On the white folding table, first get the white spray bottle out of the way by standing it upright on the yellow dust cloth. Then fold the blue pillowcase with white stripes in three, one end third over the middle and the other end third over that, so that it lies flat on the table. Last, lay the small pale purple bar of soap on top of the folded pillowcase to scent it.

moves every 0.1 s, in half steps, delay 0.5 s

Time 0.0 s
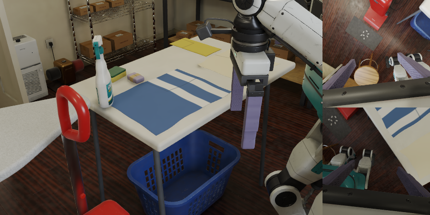C531 R595610542500600499503501600128e628538610 L540608406499600501504500600128e591573361

hold
Re507492496
Re520480488
Re529474482
Re530472479
R496500501e530472479
R479512517499502504500e520498500
R456526534496506509500e506532527
R435540549493508516500
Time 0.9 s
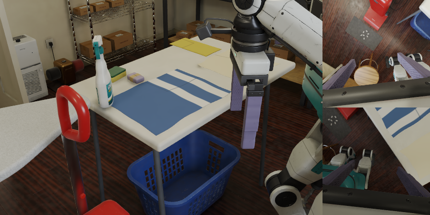C531 R595610542500600499503501600128e632534608 L540608406499600500504500600128e591573361

R418548558492510520500
R415550563492510522500
R415548563492512522500
R423544559494510520500
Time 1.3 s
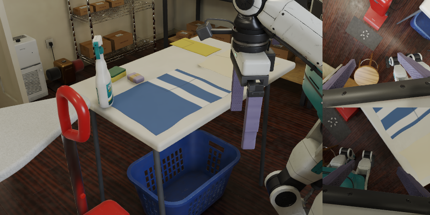C531 R590612546497600498505503600128e636535608 L540608405499600501504499600128e591573361

R430538554495510517500e503594526
R433534551497508517500e506580517
R435536549497508515500
R435536549495508515500
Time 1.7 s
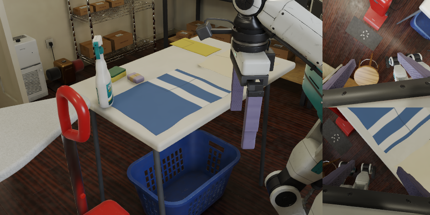C531 R575622557484598492511510599128e636549617 L540608405499600501504499600128e591573361

R432538553495510517500
R423542559494512520500
R413546563492512522500
R407546565492510522500
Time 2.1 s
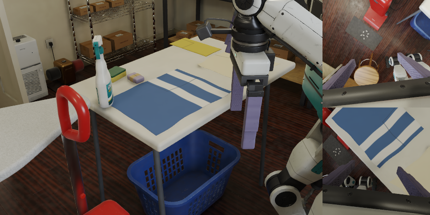C531 R558631570471595488516517597128e637572624 L540608406499600501504499600128e591573361

R404544557495508524500
R396540540500508527500
R388532520504506528500
R382520494506502529500
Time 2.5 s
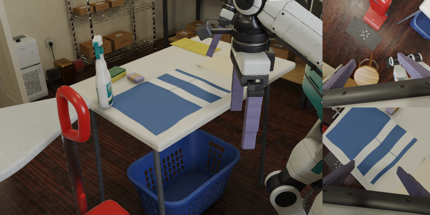C531 R544639580460590486520524595128e638570623 L540608405499600501504499600128e591573361

R384508471511498530500
R390498454516494529500
R398490442518494527500
R402484433518494527500
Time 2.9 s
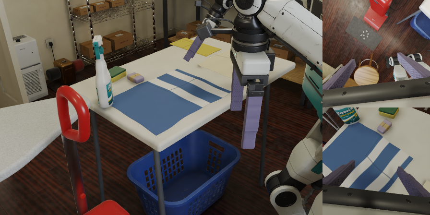C531 R519649590442580486519530593128e630591623 L540608406499600501504500600128e591573361

R401482429518492527500
R400480431518492527500
R400482433518492527500
R404482432518492527500
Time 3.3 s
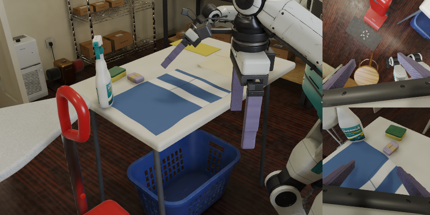C531 R496650581428568490510524597128e614613615 L540608406499600500504500600128e591573361

R413484435515492523500
R427486446512492520500
R449488462509496514500
R476494483
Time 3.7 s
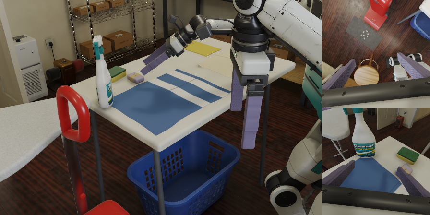C531 R474646566417555494500511599128e598622601 L540608406499600500504500600128e591573361

R495498495501500504500
hold
hold
hold
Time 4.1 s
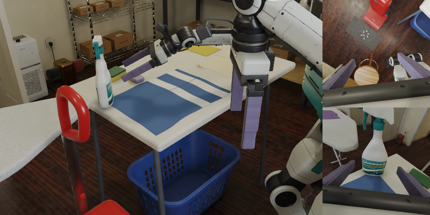C531 R459643554410543494494501600128e588625589 L540608406499600500504500600128e591573361

R475510499
R451522498
R440528496
R438532499
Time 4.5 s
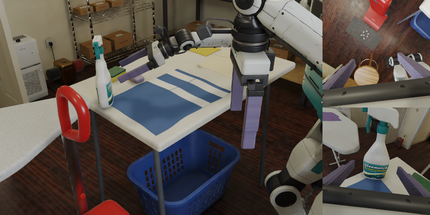C531 R458643554409542494493500600128e587625589 L540608406499600501504500600128e591573361

R436532497
R436532495e446458448
R441530494e446446446
R451522500e451446441
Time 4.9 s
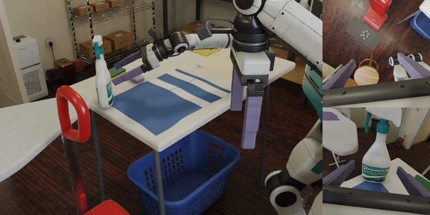C531 R450647553409542494493500600128e582624583 L540608406499600500504500600128e591573361

R470508502e469464458
hold
hold
R500500500500500500460
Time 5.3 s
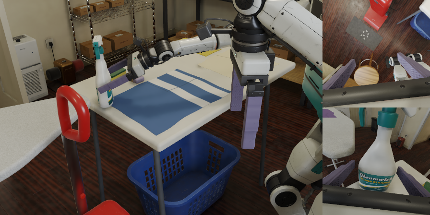C531 R436654552409542494493500600128e571616571 L540608405499600500504500600128e591573361

R500500500500500500460
R500500500500500500460
hold
R500500500500500500460
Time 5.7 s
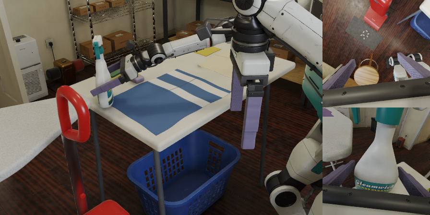C531 R432655553409542494493500600128e567611566 L540608406499600501504500600128e591573361

R500500500500500500460
R500500500500500500490
R500500500500500500490
R500500500500500500490
hold
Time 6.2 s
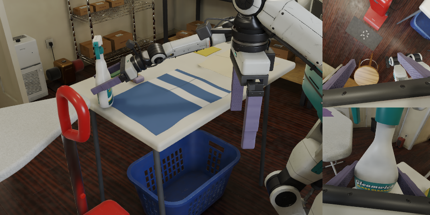C531 R432655553409542494493500600102e567611566 L540608406499600501504500600128e591573361

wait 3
R503472503
R506444511500502498500
R522424534498506500500
R543426558498510502500
R560454581501514504500
R565478586500514502500
R566490590500514502500e562518571
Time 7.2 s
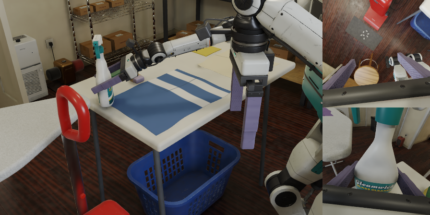C531 R433652554410543495494500600102e568610570 L539608406499600500504500600128e591573361

R567490592498514502500
R567490592498516502500
R566488590500516502500
R568490588500516500500
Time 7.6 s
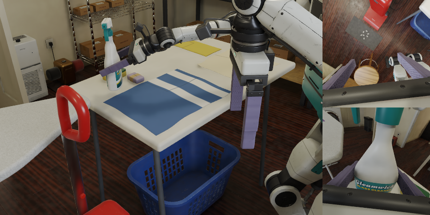C531 R443643567410543503503500600102e575611584 L540608406499600501504499600128e591573361

R570490589500516500500
R570490591500516500500
R568488592502516502500
R564488591502516502500e562492532
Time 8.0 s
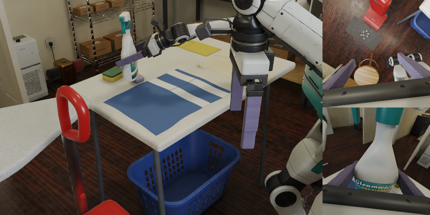C531 R459643589410542514516501599102e592614602 L540608406499600501504499600128e591573361

R564488591500516500500e563496526
R567488594500516500500e562492524
R569486594500516502500e562482524
R568488592500516502500e560478522
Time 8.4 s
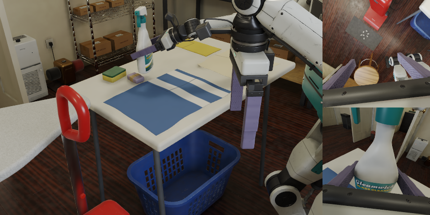C531 R473643606413543523526501597102e603612610 L540608406499600501504499600128e591573361

R568488590502516502500e555476519
R568490590502516500500e552474516
R566490590502516500500e550474512
R567490594500518500500e545470511
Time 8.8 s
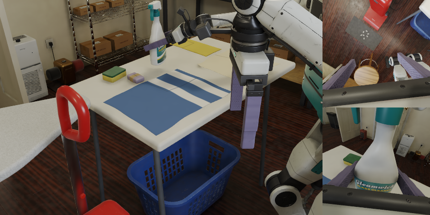C531 R489643629416543534538501592102e620609618 L540608406499600501504499600128e591573361

R567490594500518500500e543468509
R567488592502516500500e541492502
R568488592502516500500
R571490593502518502500
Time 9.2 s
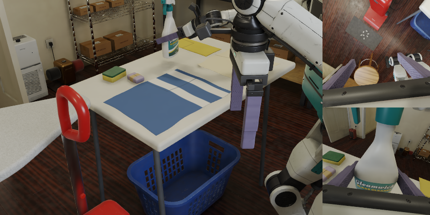C531 R502643646420542542547501588102e629605620 L540608406499600501504499600128e591573361

R568490592502516502500
R570492591500516500500
R570496587500516500500
R563512575502516500500
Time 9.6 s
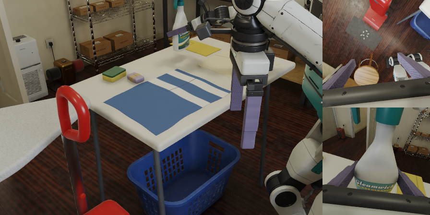C531 R518642668427543553559501581102e641601622 L540608406499600501504499600128e591573361

R548528555502512500500
R529544529
R510548508500502500500
R502540498
